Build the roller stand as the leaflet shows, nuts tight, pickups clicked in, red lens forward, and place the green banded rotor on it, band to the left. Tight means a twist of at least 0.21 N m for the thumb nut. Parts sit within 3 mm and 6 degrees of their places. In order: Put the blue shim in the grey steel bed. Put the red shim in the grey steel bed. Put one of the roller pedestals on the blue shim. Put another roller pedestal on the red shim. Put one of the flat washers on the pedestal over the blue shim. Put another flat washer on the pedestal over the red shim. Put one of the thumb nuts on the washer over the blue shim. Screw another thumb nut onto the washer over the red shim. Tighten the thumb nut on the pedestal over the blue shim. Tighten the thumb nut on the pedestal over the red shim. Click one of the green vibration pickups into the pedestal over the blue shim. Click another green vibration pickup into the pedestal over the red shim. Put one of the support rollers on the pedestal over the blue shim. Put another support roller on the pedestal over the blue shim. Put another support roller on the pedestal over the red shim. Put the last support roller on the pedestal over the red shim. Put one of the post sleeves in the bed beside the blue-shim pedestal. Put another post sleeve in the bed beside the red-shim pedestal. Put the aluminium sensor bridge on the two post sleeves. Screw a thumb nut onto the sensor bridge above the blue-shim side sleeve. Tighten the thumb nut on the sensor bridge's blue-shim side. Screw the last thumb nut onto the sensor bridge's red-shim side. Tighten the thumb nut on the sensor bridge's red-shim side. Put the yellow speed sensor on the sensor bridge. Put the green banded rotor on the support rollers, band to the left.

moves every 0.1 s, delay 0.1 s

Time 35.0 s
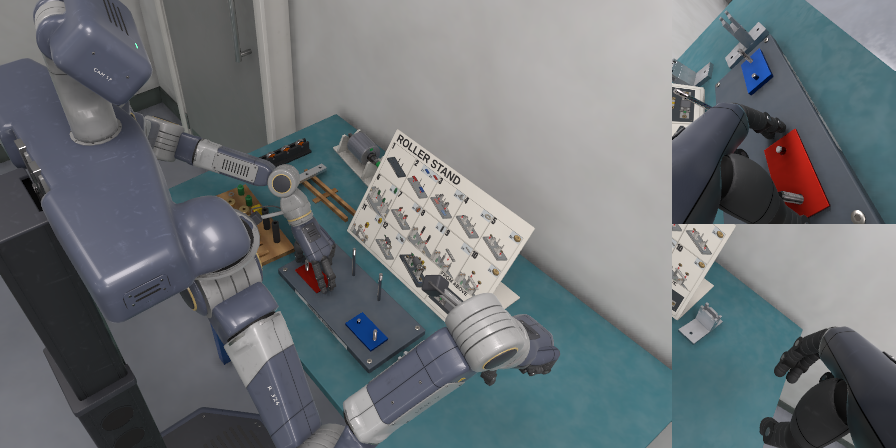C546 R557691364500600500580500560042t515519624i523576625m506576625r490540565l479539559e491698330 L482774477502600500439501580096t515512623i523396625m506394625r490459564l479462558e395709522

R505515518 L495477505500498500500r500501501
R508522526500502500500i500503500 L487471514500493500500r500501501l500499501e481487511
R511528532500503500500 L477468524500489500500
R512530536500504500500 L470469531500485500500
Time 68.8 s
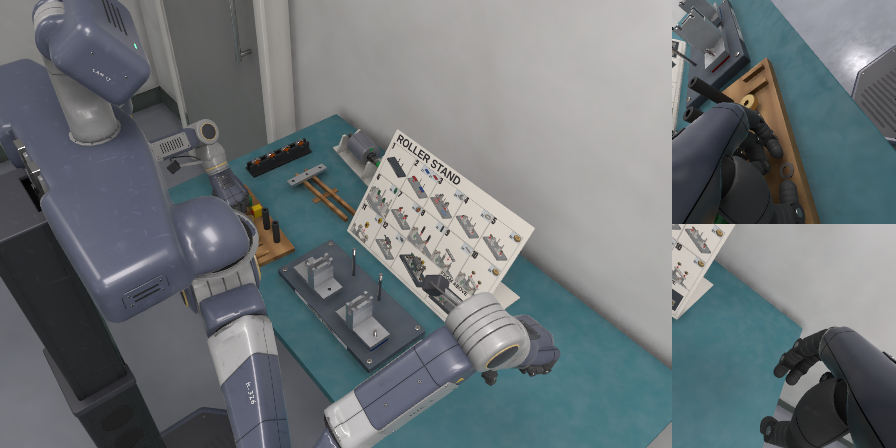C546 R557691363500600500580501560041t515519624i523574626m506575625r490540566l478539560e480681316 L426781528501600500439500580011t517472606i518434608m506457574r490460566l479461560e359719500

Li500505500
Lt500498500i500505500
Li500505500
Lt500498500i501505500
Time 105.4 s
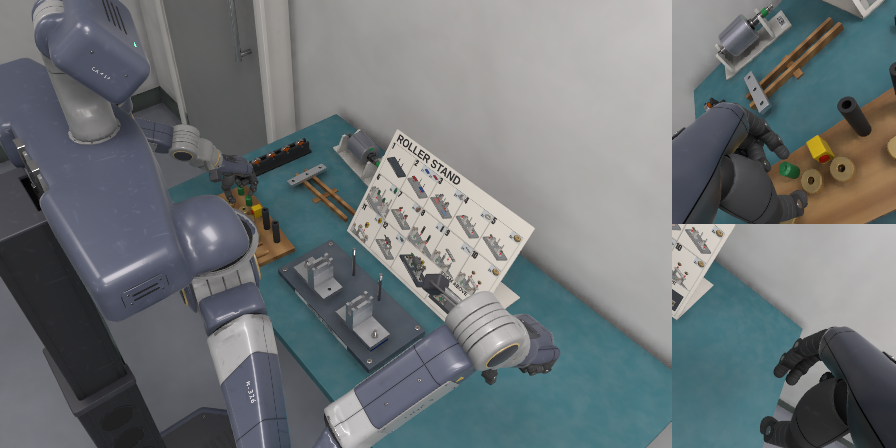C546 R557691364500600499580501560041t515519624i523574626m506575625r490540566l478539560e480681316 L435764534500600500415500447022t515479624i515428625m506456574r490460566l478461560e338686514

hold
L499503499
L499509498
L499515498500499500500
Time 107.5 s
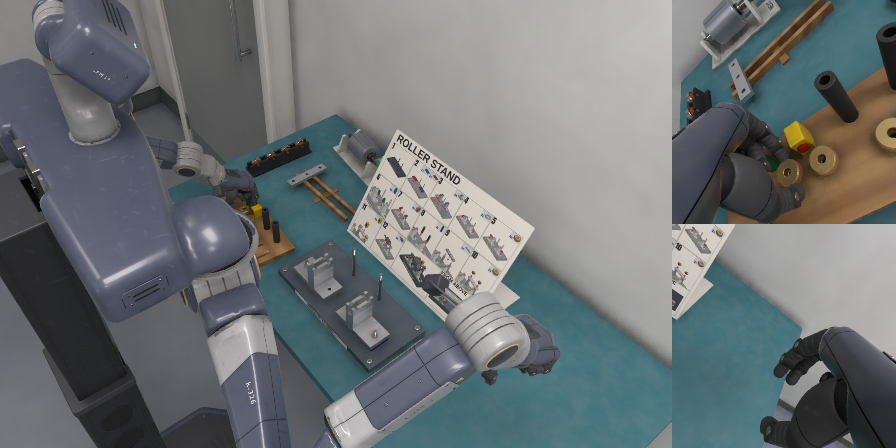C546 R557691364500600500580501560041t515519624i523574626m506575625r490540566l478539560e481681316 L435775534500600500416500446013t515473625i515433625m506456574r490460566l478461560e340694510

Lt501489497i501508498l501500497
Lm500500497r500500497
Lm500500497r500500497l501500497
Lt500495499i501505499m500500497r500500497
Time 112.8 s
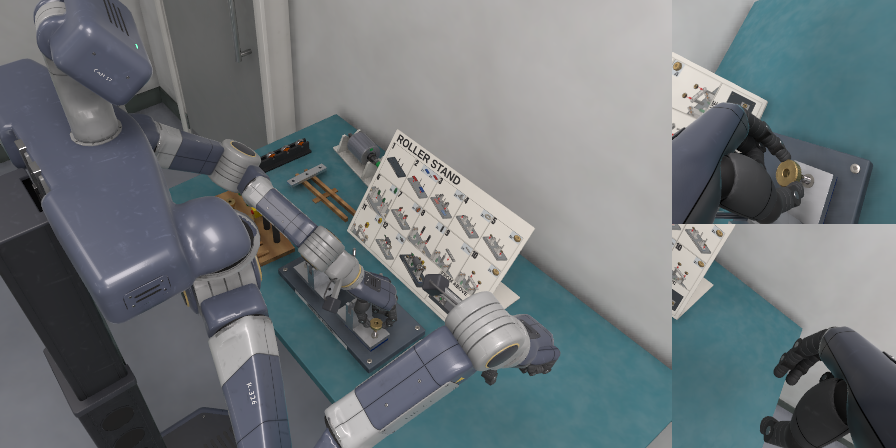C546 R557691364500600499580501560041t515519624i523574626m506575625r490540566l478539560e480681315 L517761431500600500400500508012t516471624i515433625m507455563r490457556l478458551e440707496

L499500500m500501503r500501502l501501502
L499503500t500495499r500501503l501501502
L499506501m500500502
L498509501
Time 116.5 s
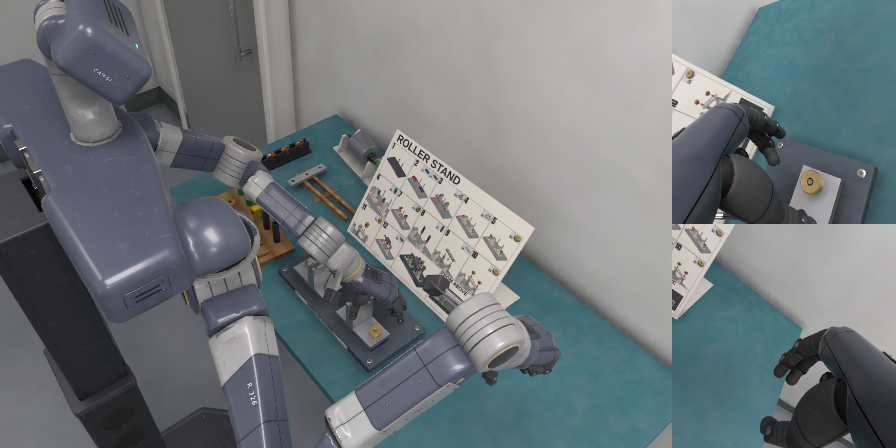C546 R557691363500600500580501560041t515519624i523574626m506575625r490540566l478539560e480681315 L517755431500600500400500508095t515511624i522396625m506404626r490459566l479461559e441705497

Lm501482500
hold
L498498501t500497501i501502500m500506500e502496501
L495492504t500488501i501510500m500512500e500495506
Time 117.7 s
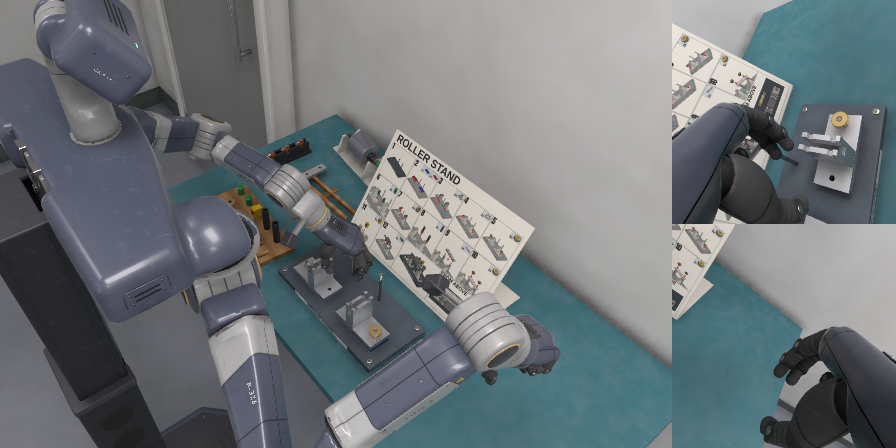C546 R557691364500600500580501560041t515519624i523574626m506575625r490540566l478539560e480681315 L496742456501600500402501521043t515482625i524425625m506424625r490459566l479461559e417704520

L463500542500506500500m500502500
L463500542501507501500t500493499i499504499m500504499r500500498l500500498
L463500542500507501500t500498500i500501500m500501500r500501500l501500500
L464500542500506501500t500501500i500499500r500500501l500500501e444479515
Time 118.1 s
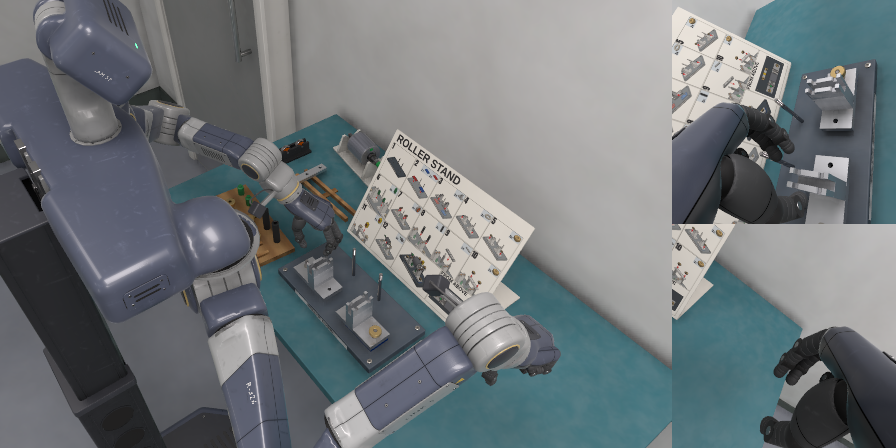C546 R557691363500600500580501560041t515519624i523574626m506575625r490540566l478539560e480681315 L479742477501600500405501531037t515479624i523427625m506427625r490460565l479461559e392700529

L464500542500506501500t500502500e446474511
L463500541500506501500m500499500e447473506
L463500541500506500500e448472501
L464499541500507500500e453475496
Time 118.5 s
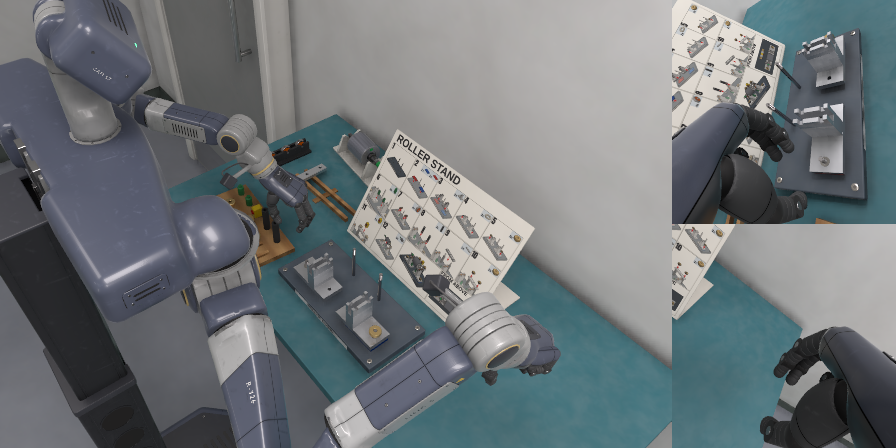C546 R557691364500600500580501560041t515519624i523574626m506575625r490540566l478539560e480681316 L465742492501600500408501539040t515480624i524426625m506426625r490460566l479461560e369689532

L464500542500507500500
L464500542500506500500
L464500541500506501500
L464500541500507501500
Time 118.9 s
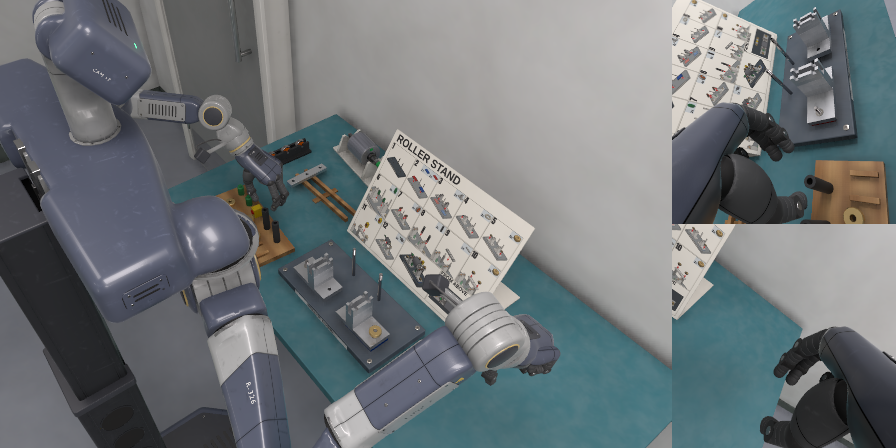C546 R557691364500600500580501560041t515519624i523574626m506575625r490540566l478539560e480681316 L448742513501600500412501548040t515480624i524426625m506426625r490460566l479461560e351683526

L464500541500507500500e479495486
L465500541500507500500e484496489
L465504540500507501500e489498492
L468515537500506501500e495505494
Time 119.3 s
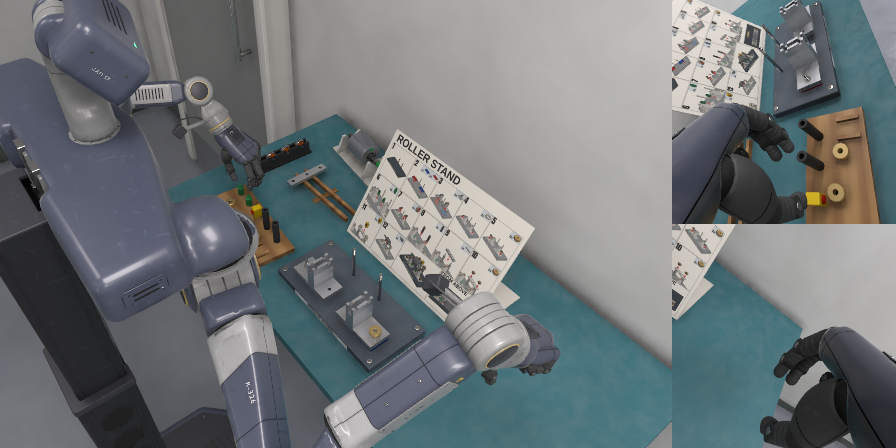C546 R557691364500600500580501560041t515519624i523574626m506575625r490540566l478539560e480681316 L433744531501600500418501557040t515480624i524425625m506426625r490460566l479461560e343682520

L472527532501505500500e499510495
L478537525501504500500e504514497
L483540517500503501500e507516498
L490534509e508515499
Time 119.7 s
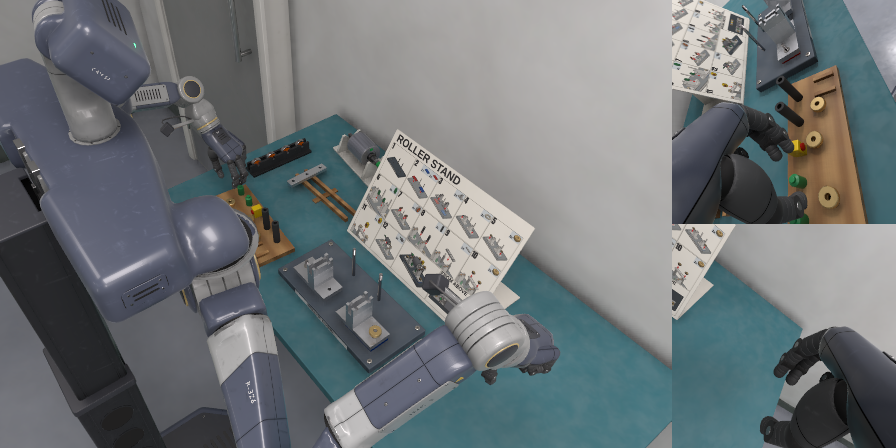C546 R557691364500600499580501560041t515519624i523574626m506575625r490540566l478539560e481681316 L425759541501600499421501561040t515480624i524426625m506426625r490460566l479461560e345688519

L496524504e506511499
L498512500501500500500e503506499
L499504499e501501500
Le500499501
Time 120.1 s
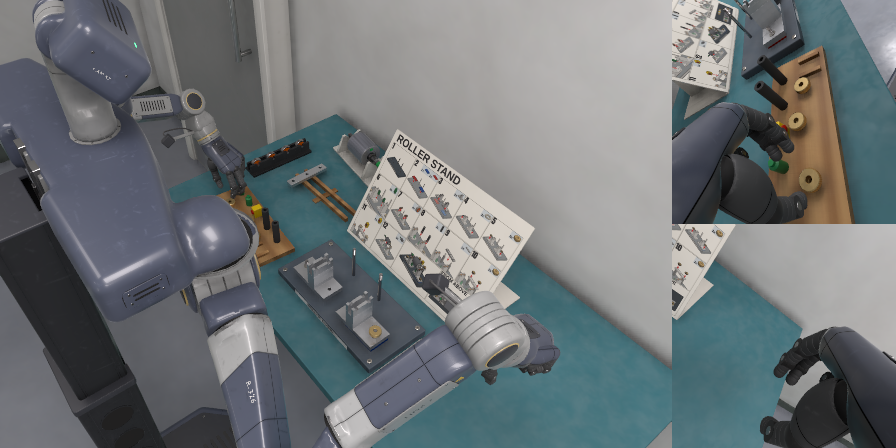C546 R557691364500600500580501560041t515519624i523574626m506575625r490540566l478539560e480681316 L424764541501600500421501561040t515480624i524425625m506426625r490460566l479461560e346691518

hold
hold
L500505500
L500512500
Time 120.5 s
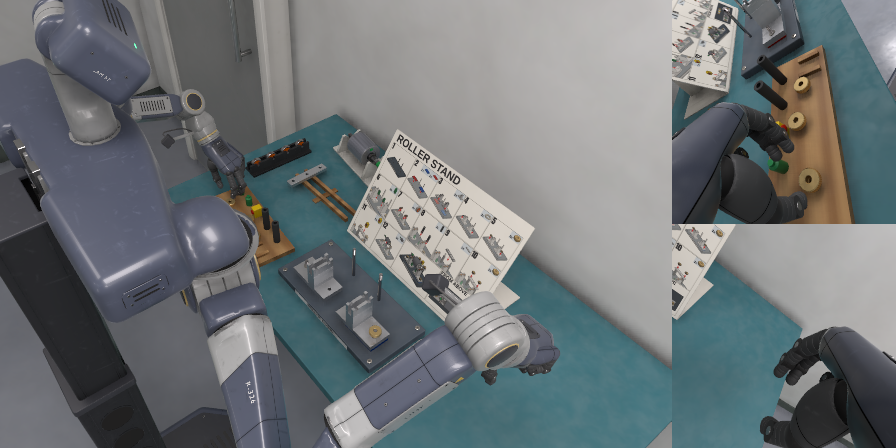C546 R557691364500600499580501560041t515519624i523574626m506575625r490540566l478539560e481681316 L424766541501600500421500561040t515480624i524425625m506426625r490460566l479461560e346691518

L499517499500501501500
L499519500
L499518500
L499515500
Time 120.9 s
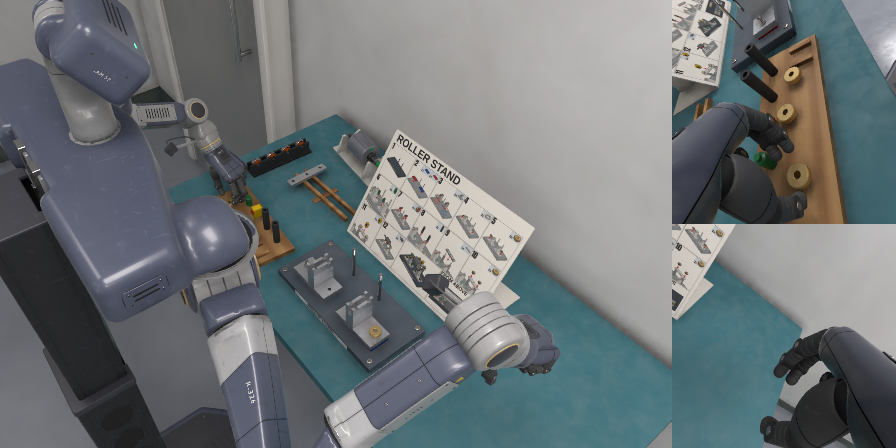C546 R557691364500600499580501560041t515519624i523574626m506575625r490540566l478539560e481681316 L424773541500600500421500562040t515480624i524425625m506426625r490460566l479461560e349695518

L499509499
hold
hold
hold
Lt500495500i500504500m500505500
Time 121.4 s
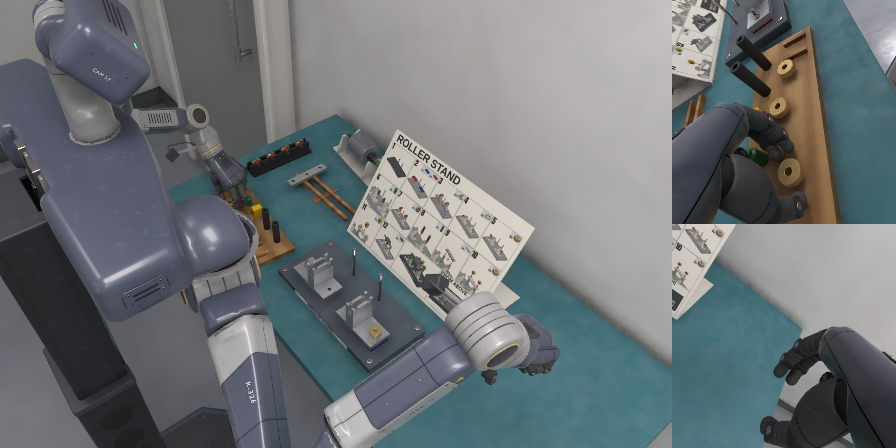C546 R557691364500600500580501560041t515519624i523574626m506575625r490540566l478539560e480681316 L424775541500600500421500562039t515480624i524426625m506426625r490460566l479461560e350696518

hold
Li500504500m500505500
Lt500497500i500504500m500505500
Lt500497500i500504500m500505500
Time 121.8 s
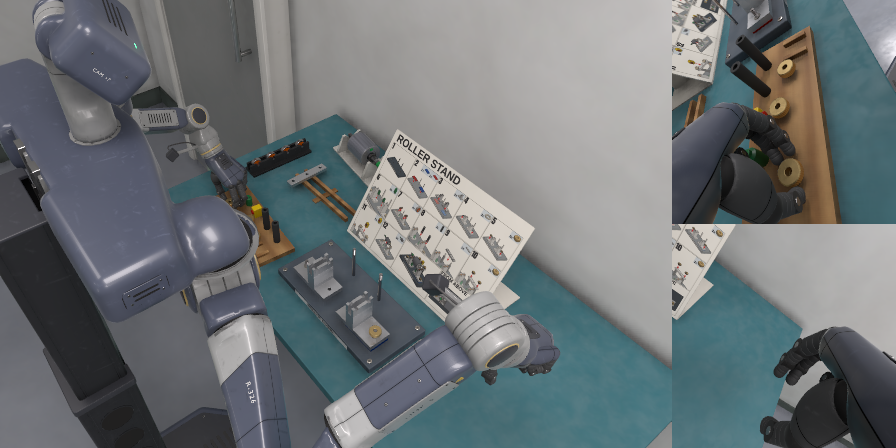C546 R557691364500600499580501560041t515519624i523574626m506575625r490540566l478539560e481681316 L424775541500600500421500562028t515475624i524431625m506433625r490460566l479461560e350696518

Lt500497500i500504500m500505500
Lt500496500i500504500m500505500
Lt500501500i500504500m500499500
Li500504500m500499500
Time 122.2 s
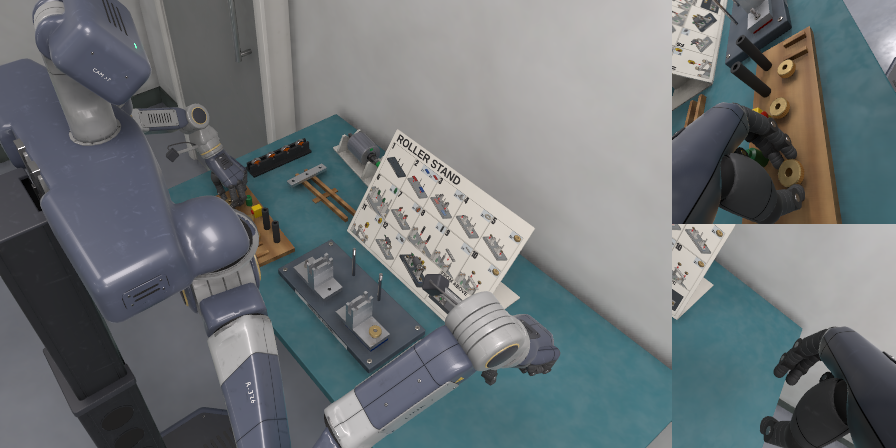C546 R557691364500600500580501560041t515519624i523574626m506575625r490540566l478539560e481681316 L424775541500600500421500562024t515474624i524435625m506435626r490460566l479461560e350696518

Lt500496499i500501500m500503499
Lt501489498i499503499m500507498r500500498l500500498
Lr500500497l501500497
L500496500t501489497i499505498m500506498r500500497
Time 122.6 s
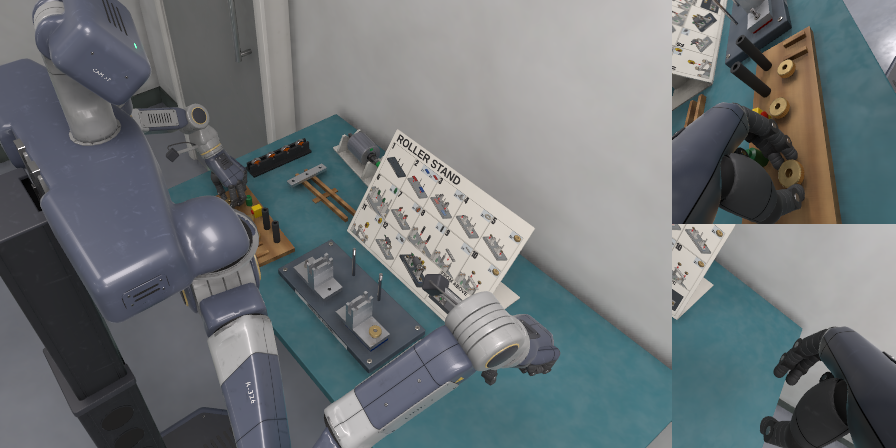C546 R557691364500600499580501560041t515519624i523574626m506575625r490540566l478539560e481681316 L424775541500600500421500562021t515473624i523436625m506436625r490460565l479461558e350696518

L500488500t501488497r500500497l501499497
L499483500r500500497e495490502
L499482499t500488497m500507497r500500497l500500498e494489502
L499486499t500489498r500500497l500500498e495492501
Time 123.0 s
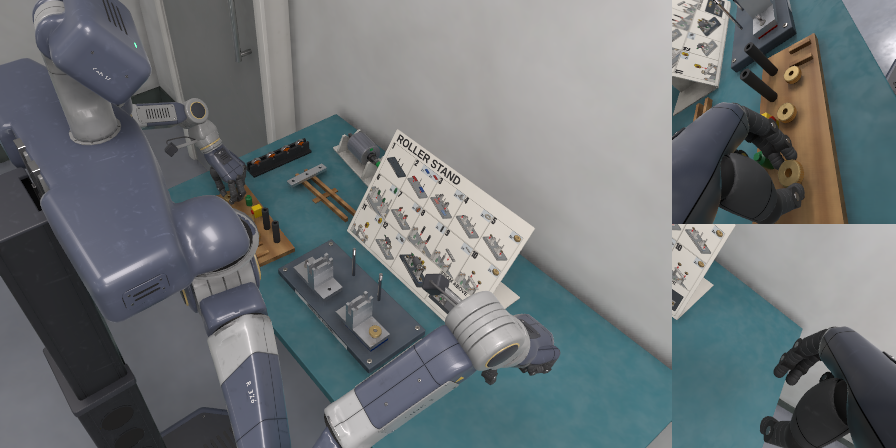C546 R557691364500600499580501560041t515519624i523574626m506575625r490540566l478539560e480681316 L425769541500600500421500562021t515472624i523436625m506436625r490460561l479460555e348693518

hold
Lt501489497r500499497l500499498
hold
hold
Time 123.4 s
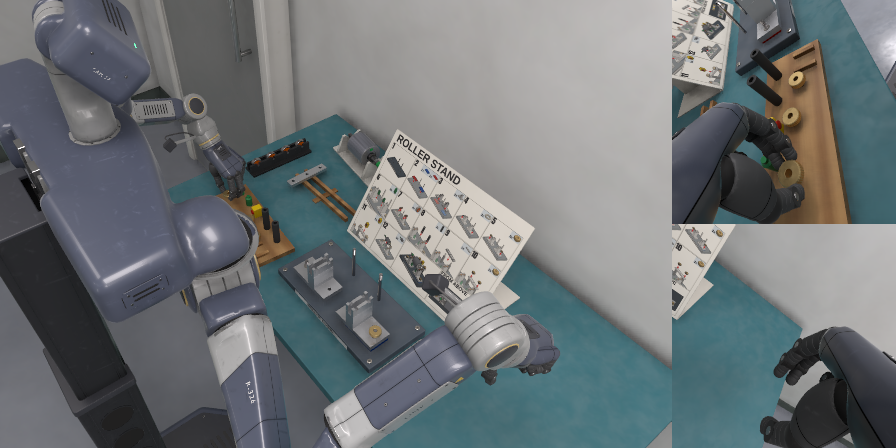C546 R557691364500600499580501560041t515519624i523574626m506575625r490540566l478539560e480681316 L424768541500600500421500562021t515473624i523437625m506436625r490459558l478459553e347692518

R495505505e501511504 L504493495500496500500t500488497r500499498l500499498
R491511512500501500500e503523510 L509485490500492500500
R487518520500503500500e503536517 L513478484500488500500
R483525527500504500500e502544524 L518472479500484499500r499499499
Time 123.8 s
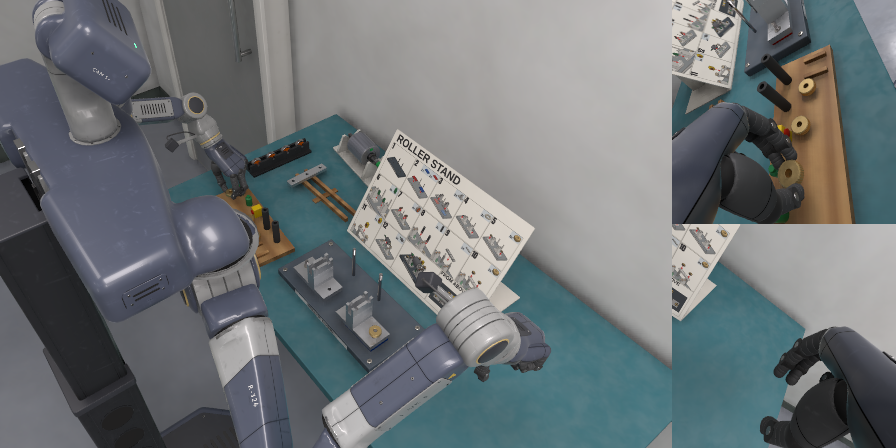C546 R553697370500600500582500558041t515519624i523574626m506575625r490540566l478539560e481690320 L429761536499600500413499550021t515472624i523437625m506436625r490458556l478458551e345690517

R480529532500504500500e497541523 L520472477500482499500
R478530534500503500500e491531518 L520474476500482500500
R478530535500503500500e490532521 L521479476500482500500
R478531535500504500500e490536528 L521484476500482500500
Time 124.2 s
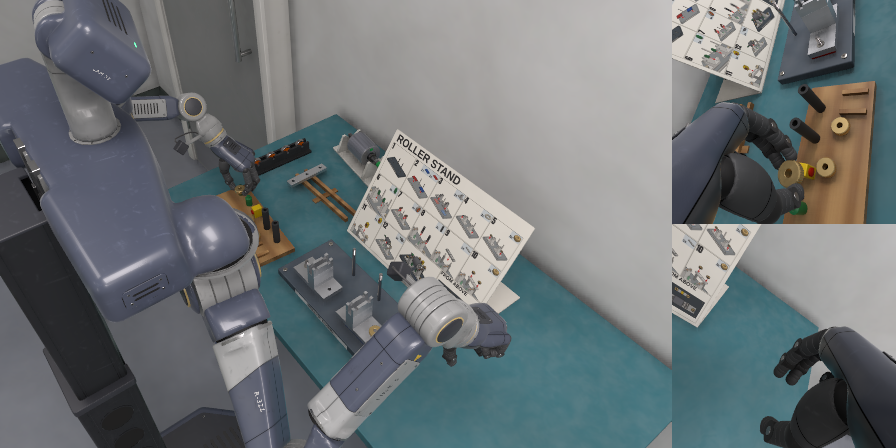C546 R544711385500600500585500553041t515519624i523574626m506575625r490540566l478539560e479706329 L439751526500600501403499525021t515472624i523437625m506436625r489458556l478458551e341685516

R478531535500504500500e488533527 L521489476500482500500r500499500
R479531534500504500500e485527524 L521492476499482499500t501486496m499508497
R479531534500504500500e482524524 L521495475499481499500t501484496i499506499e510520499
R478531534500504500500e480523525 L521498475500481500500m499509497
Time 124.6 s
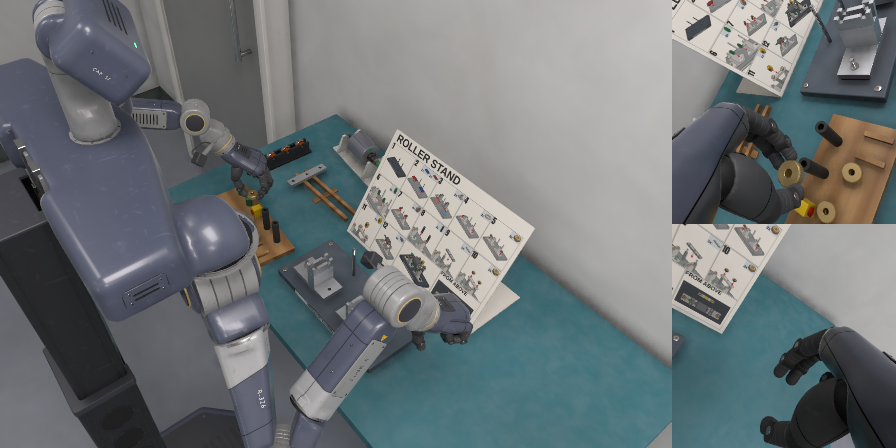C546 R536723399500600500587500548041t515519624i523574626m506575625r490540566l478539560e472719341 L447748517500600500400500501021t515472624i523437625m506436625r490457556l478458551e344687518

R477531534500504500500e478521526 L522499475500481500500t501484495
R478531534500504500500e480516520 L522499476500481500500i499507498
R479530534500504500500e484510513 L522499477501481500500
R479530534500503499500e497501500 L521500477501481500500
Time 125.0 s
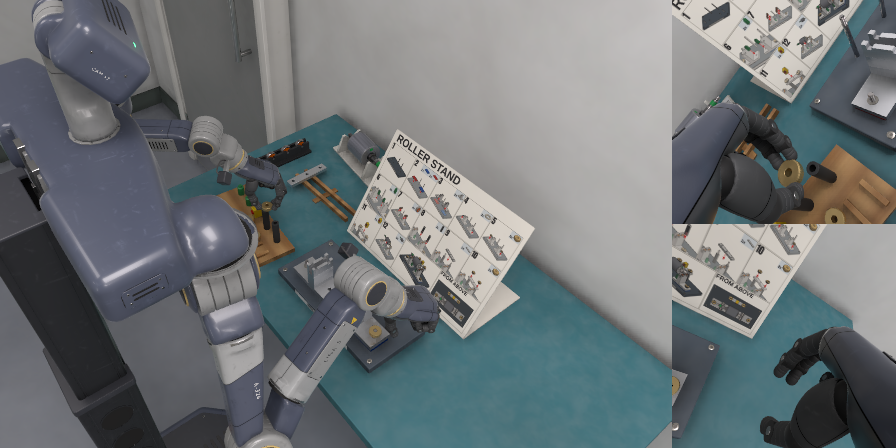C546 R526738417500600500591500542041t515519624i523574626m506575625r490540566l478539560e464726350 L458748505500600500405500470020t515471624i523436625m505436625r490457556l478458551e354705514

R479531535500503499500e512494491 L521501476501481499500
R479532533500504500500e523491492 L522502476501482499500
R481532527e524491496 L522504475500482500500
R486532520500502500500e521493497 L522507476500482500500
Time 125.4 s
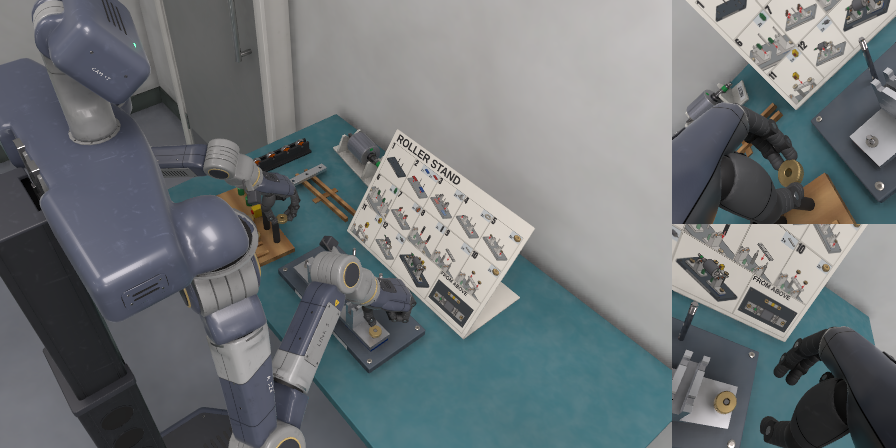C546 R519751429500600499592500539041t515519624i523574626m506575625r490540566l478539560e471723347 L466749496500600500415500448020t515471624i523436625m505436625r490457556l478458551e371721504

R492527511e513494497 L522508476501482500500
R497520503e509494495 L521510476501482500500
R499511499e506495495 L518513477500483500500
Re503498498 L515516480500485500500e526509478
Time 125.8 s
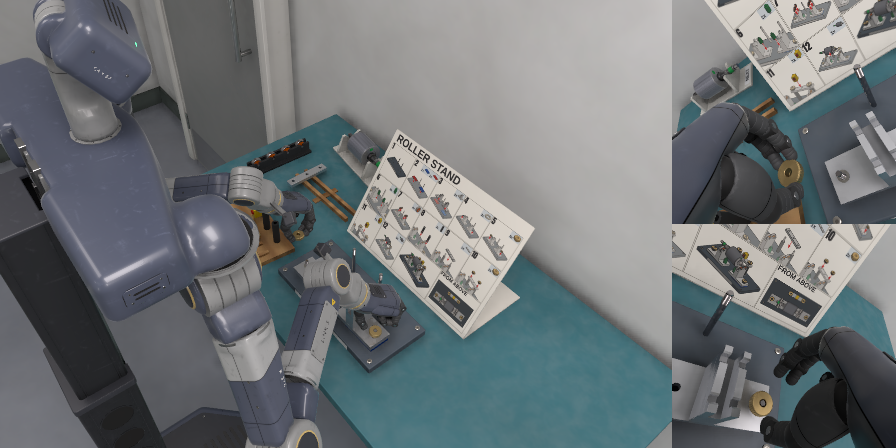C546 R517760432500600499593500538041t515519624i523574626m506575625r490540566l478539560e476721345 L476754486500600500432500427020t515471624i523436625m505436625r490457556l478458551e386731487

L510518486500490500500
L505519494t500485496
L501513499500499499500
L499505500
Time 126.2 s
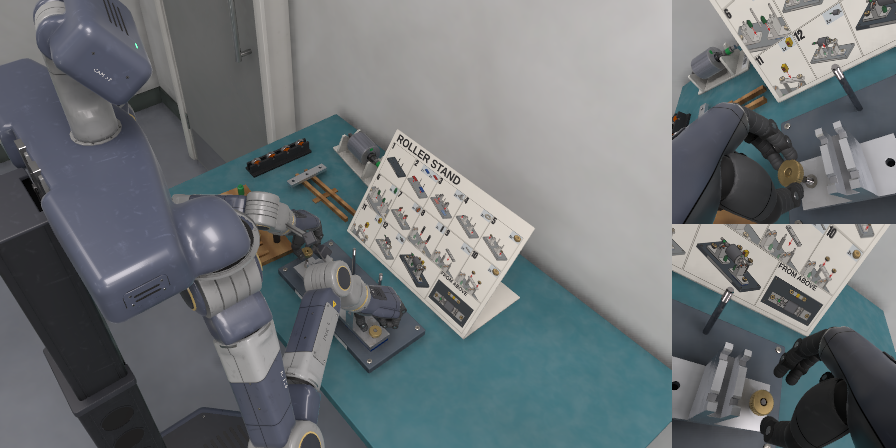C546 R517760432500600499593500538041t515519624i523574626m506575625r490540566l478539560e476721345 L479762483500600500439500421020t514472624i523436625m505436625r490457556l478458551e390732484

hold
hold
R499504500501500500500 L499503499501501500500
R498509500 L499507500
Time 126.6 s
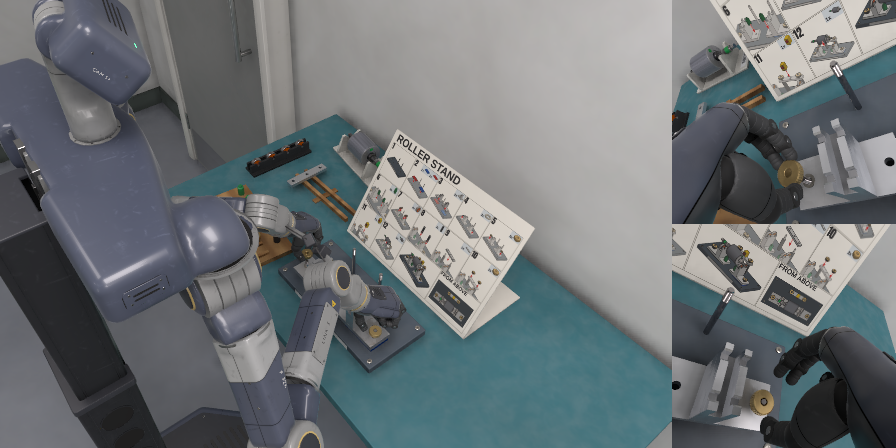C546 R517761432500600500593500538041t515519624i523574626m506575625r490540566l478539560e476721345 L479762482500600500439500421020t514472624i523437625m505436625r490457556l478458551e389732484

R498511500e503497497 L498510500
R499512500e506495497 L498511499
R499512500e508495497 L499511499
R498510500e508496497 L499510500
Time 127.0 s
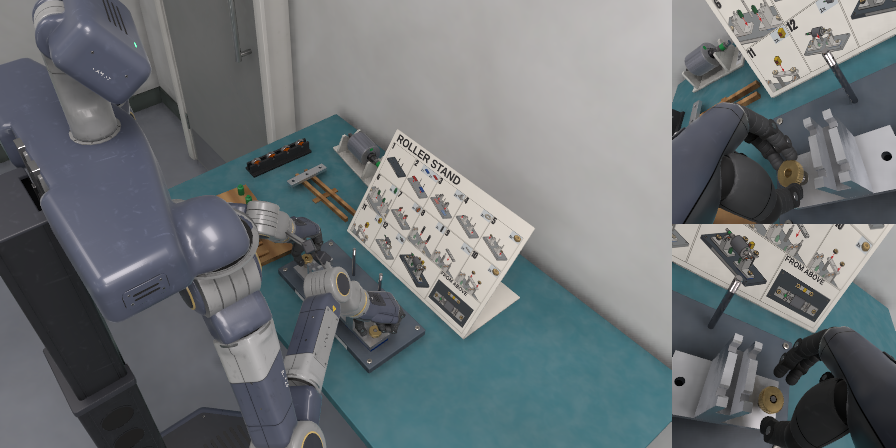C546 R517767432500600500593500538041t515519624i523574626m506575625r490540566l478539560e478719344 L478768482500600500438500421020t514472624i523437625m505436625r490457556l478458551e387733482

R499506500 L499506500
hold
hold
hold
R506498503t500499500i501502499m500501500 L503501506499500501500t501492498i500503499m500505498
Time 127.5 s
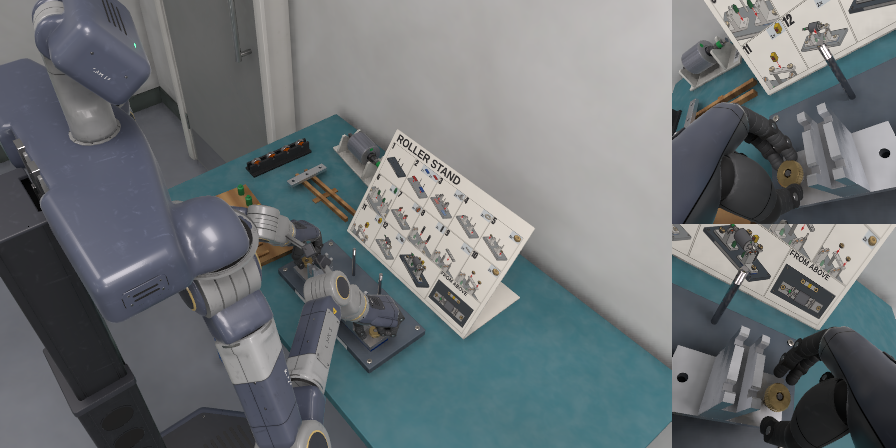C546 R517768432500600500593500538041t515519624i523574626m506575625r490540566l478539560e479718343 L478768482500600501438501421020t514472624i523437625m505437625r490457556l478458551e387733482

R511498506500500501500 L506501512t500499500i500500501m500501500
R508499509i500501500 L503501515t500499500i500497501m500497501
R504499512 L499500516t500498499i500495500m500494501
R505500513t501504500 L499501516t500495499i500495500m500494501
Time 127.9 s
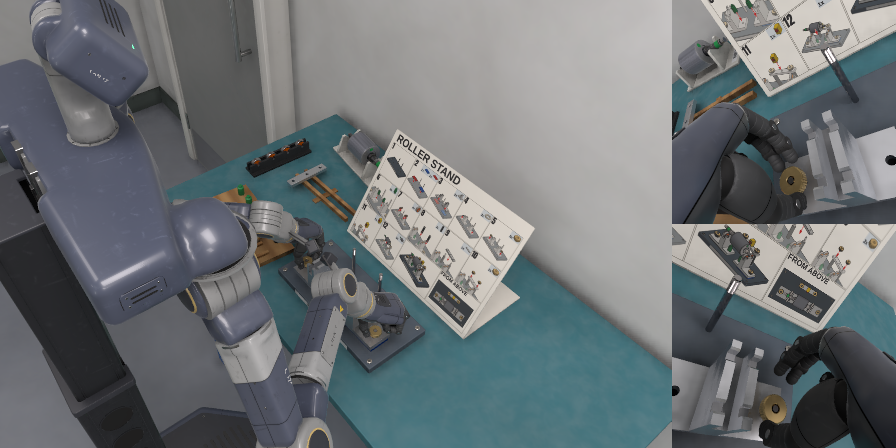C546 R520767434499600500593501538048t514513624i524576625m506576625r490540566l478539560e480721348 L479768485499600499438499421031t514483625i523436626m505437625r490457556l478458551e387733483

R508500511t502507500 L502501516t501497499i500491500m500490500r500501502l500501501
R511500506t502509500 L506501514t503498499i500491500m500491500r501504503l501502505
R513499501t500511500 L511500509i500493500m501493499r500501505l500501504
R514499495t498512499 L513500502t505496500r500501503l501502504
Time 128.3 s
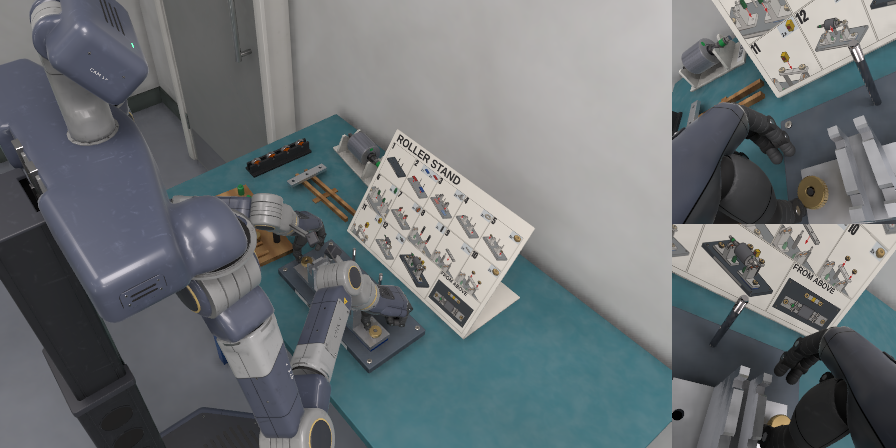C546 R522767438499600500593501538048t518513625i523576626m506576625r490540566l478539560e481722351 L480769491499600500438499421045t511486624i523427625m505426626r490460558l478460554e389732486

R512500490t496510499 L513499496t506495500m501499500r500499505l501501504
R508500485500500499500t493508499 L511499490t509495500l501501504
R503500483t490503499 L508499485t510498500r500499503
R497500484t491498500 L503499482t510503501r500500502
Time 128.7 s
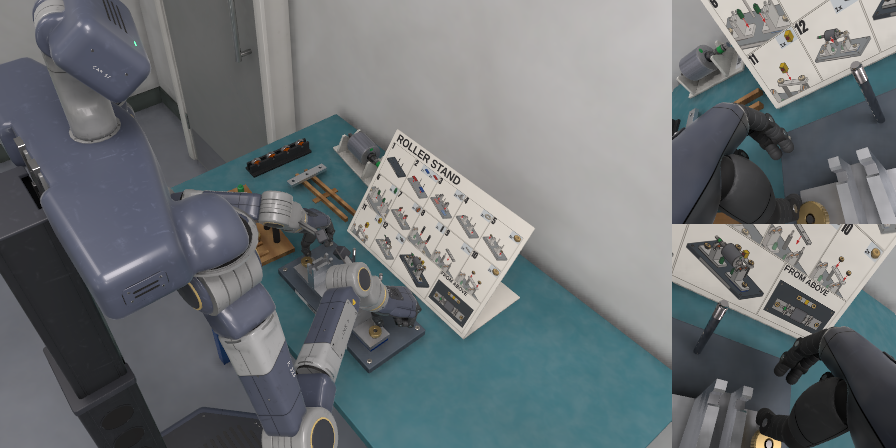C546 R527767436499600500593500537034t519527624i523576626m506576625r490540566l478539560e481720348 L485769491499600500438499421037t512476623i523425625m506424625r490459564l479461559e394731490

R491501487t493494500 L497500483t508508502
R487500493t497492501 L491501487t504511502r500501501
R486499499t499491501 L487501491t500510501r500501501
R487499505t501491501 L486500498t496506500
